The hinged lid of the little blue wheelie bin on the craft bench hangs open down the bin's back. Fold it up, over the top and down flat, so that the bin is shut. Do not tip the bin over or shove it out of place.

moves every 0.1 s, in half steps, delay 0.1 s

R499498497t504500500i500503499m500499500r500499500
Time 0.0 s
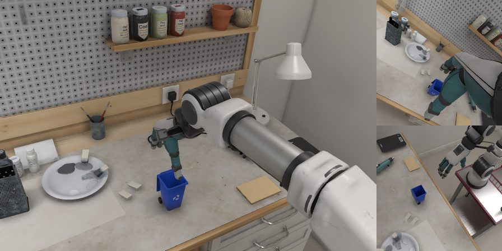C535 R497628398500600500451500587096t515488623i521606624m504606625r487607622e569584298

Rt516504500i501506497m500486501r500491501
Rt515504501i502506498r499486503
Rt511503500i503506497m499488501r496486502
Rt508501499m499486499r496486501
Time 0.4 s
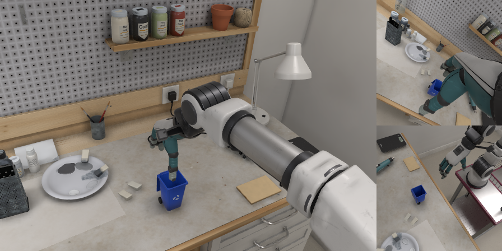C535 R497628398500600500451500587096t529491624i522610622m504594626r487596624e569584298

Rt509501499i501505497m500486499r498486500
Rt506500499i501508495m501487498r501486500
Rt506500499i501509495m501487497r502487499
Rt508500499i501510494m501487497r502487498
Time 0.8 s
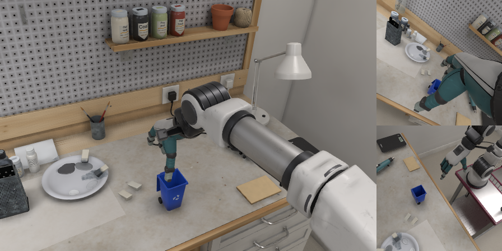C535 R497628398500600500451500587091t538492623i524618618m504578625r484578624e569584298

Rt510500498i501511493m501488496r502487497
Rt511500497i501509493m500488495r501487496
Rt513501496i500508494m500488495r501488496
Rt512501496i500507494m500489494r501488495
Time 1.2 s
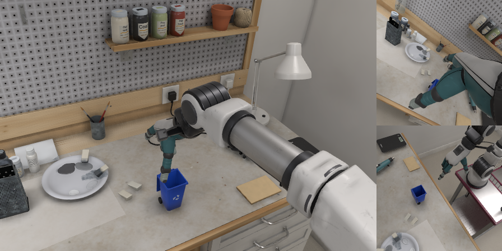C535 R497628398500600500451500587089t551492620i526631610m505561619r486561620e569584298

Rt511501495i501507493m500489493r502489494
Rt511501495m500490493r502489494
R500496496t511501495i501505494m500490492r502489493
R501494494t510501495i500505494m501491492r501490493
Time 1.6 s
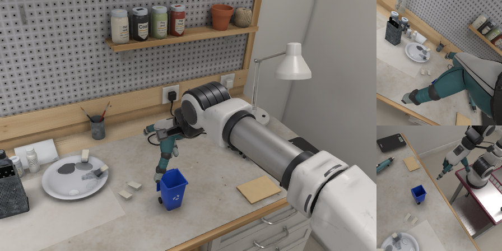C535 R497628398500600500451500587085t566493614i526639602m504548611r489547613e569584298

Rt510502494m500492491r501490492
Rt509502494m500492491r501491492
Rt505501497i500501499m500493491r501492491
Rt503501499m500494491r501492491
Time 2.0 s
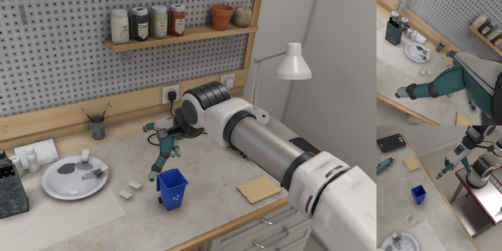C535 R497628398500600500451500587080t578495607i526643597m505537599r490534603e569584298

R501498498t503501499m500494491r501493491
R509504505498498504500t503501498m500495490r501494490
R519512515495498506500t506502496m501496490r501494490
R529518522492496507500t506502495m501498492r501496492
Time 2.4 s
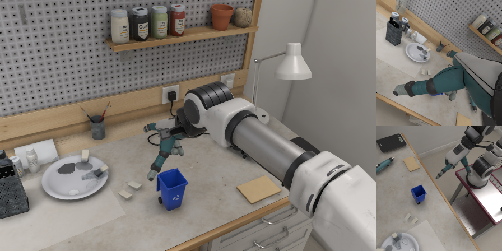C535 R498629399498600499450500587075t582496605i527643597m505529587r491526590e569584298

R537522528489496508500m500500494r500498494
R545526530487494511500t505501496m500501495r500500496
R549532532485494512500t503500498m500501496r500501496
R553538537484494514500t502501498m500501496r500501496
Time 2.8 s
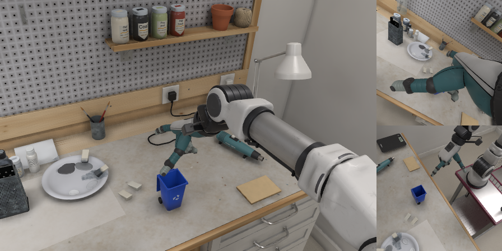C535 R506634404492599490447504585073t589498600i527643597m506529579r492523582e572583302

R554544539484494514500t505502496m500502496r500501496
R555546542483492516500t505502495r500501496
R554548544480492517500t504501497m500502497r500501496
R553550545479492519500t505502495m500502497r500501496
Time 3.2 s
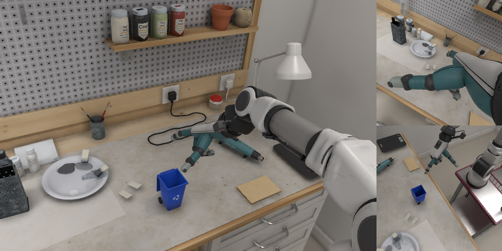C535 R517643413482596477442508581072t595500595i527643597m506531574r492524577e574581312

R551556545477490518500t505502495m500502497r500502496
R550560542477490518500t507503492m500502497r500502497
R546560542477490518500t505503494m500502497r500502497
R544560541479492519500t505503494m500503497r500502497
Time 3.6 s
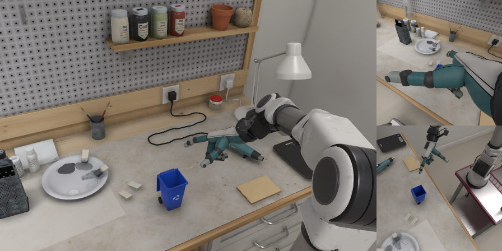C535 R527655421472587461435513575071t601503588i526643597m506534570r492527572e564577330

R539560543479492519500t504502495m500503497r500502497e363524665
R537562537478492520500t503502496m500503497r499502497e397544672
R536564534476490519500t503502495m500503497r499502497
R532564530477490518500t503502495m500503497r499502497
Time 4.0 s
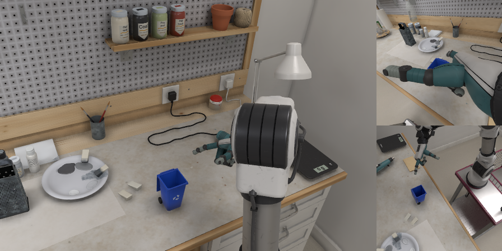C535 R535668430463576447429514569070t606506582i526643597m506538566r491529568e539581361

R526564527477490518500t502501497r500502497
R522558523480492517500t502501498r500502497
R516556522481492515500t503502496r500502497
R511550517484494514500t504503493r500502497e519556582
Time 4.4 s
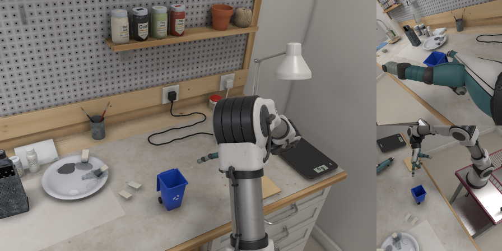C535 R540680435458562434423515562069t609508578i526643597m506540564r491532564e534594389

R509548514484494514500t505505490r500503497e531548566
R508540511487496511500t505504490e540538550
R503536511488496510500t505504491r499503498e538532540
R503528508492496507500t504504491r499503498e532526530
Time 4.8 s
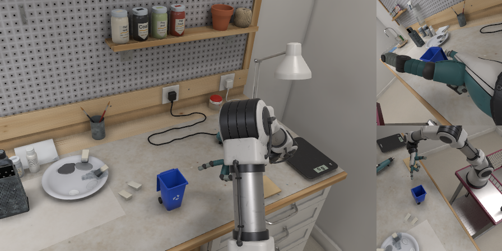C535 R542690438456551426419514557064t615513566i526643597m506540564r491535560e540604403

R502520505493496505500t504506489e524520524
R500508500t503506489
Rt503505490
Rt502505490
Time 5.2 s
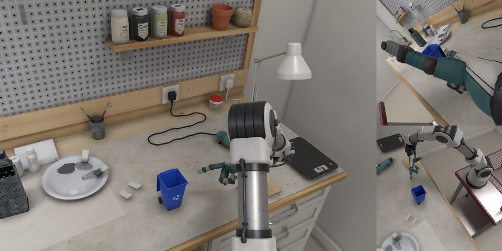C535 R542693439456546423417513555057t620520553i526643597m506540564r490538559e545608408

Rt502504492
R499498497
R496500498
R493504496e512500499
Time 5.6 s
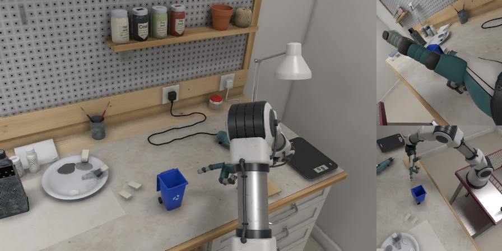C535 R542694439456546423417513555053t623524544i526643597m506540564r490538559e545608408

R489510494e516498499
R485516494e511500501
R476522494
R471524492
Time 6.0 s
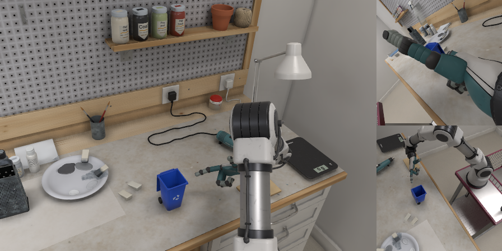C535 R540697439456546423417513555052t623524544i526643597m506540564r490538559e547608407

R466528491
R466528491
R469524491
R467520490
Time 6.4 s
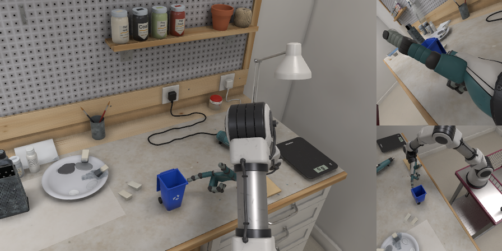C535 R533703438456546423417514555052t623524544i526643597m506540564r490538559e544609409

R471516492
R474512493
R479508498
R480504499
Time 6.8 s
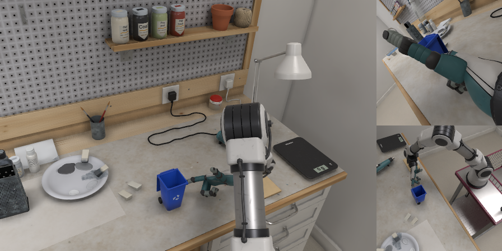C535 R528707437456546423417513555052t623524544i526643597m506540564r490538559e542610410

R483500498
R486498497
hold
hold
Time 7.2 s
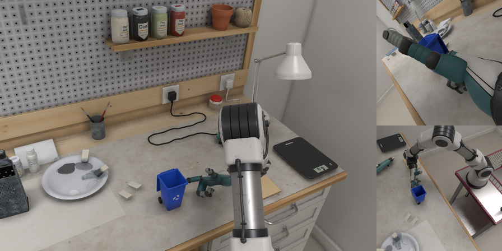C535 R524707437456546423417513555052t623524544i526643597m506540564r490538559e540610410

hold
R495496497
R492496498
R488498496
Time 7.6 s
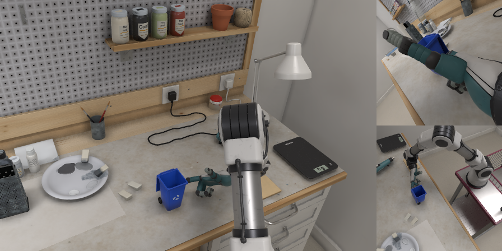C535 R524707437456546423417513555052t623524544i526643597m506540564r490538559e540610410

R488498496
R488496498
R488496501
R487496503
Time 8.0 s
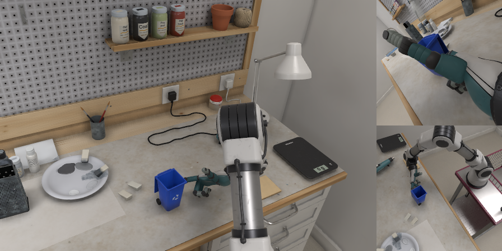C535 R522707437456546423418513555052t623524544i526643597m506540564r490538559e539610409

R486498502
R485496503
R486494506
R486494509
